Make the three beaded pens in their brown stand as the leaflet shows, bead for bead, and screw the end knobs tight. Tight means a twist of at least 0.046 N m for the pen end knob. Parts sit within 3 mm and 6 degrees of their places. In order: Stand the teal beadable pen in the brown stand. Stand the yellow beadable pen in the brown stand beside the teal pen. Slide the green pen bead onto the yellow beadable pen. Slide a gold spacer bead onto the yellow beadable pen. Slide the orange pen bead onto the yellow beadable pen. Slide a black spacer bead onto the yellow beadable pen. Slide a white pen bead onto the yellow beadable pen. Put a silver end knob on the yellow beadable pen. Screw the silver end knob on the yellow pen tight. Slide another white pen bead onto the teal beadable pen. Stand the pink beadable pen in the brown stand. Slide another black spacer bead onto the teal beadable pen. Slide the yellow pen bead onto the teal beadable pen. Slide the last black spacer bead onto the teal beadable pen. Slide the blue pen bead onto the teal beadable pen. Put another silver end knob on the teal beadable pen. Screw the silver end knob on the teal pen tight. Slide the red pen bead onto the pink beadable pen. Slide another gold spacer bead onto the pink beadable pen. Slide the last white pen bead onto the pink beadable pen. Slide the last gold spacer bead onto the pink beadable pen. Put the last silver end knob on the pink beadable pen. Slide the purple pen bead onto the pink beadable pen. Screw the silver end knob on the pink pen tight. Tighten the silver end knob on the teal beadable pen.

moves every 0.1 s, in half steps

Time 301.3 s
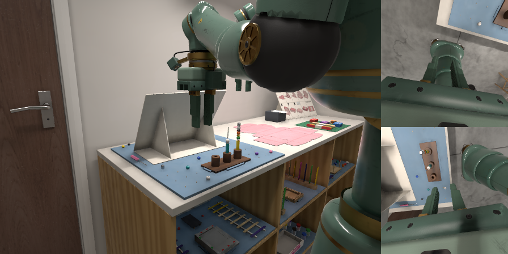C513 R544514434501600499571499429025e602485402 L503530376500600499576501565028e521493309

B517549438
B515544444
B513539451
B511533460
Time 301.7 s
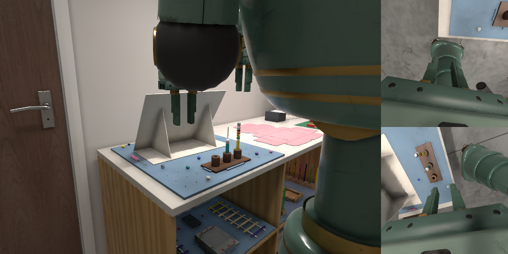C513 R543514431500600499558499418025e594485391 L493530381500600499586501551028e499493312

B509528467
B507521474
B504514482
B502508490
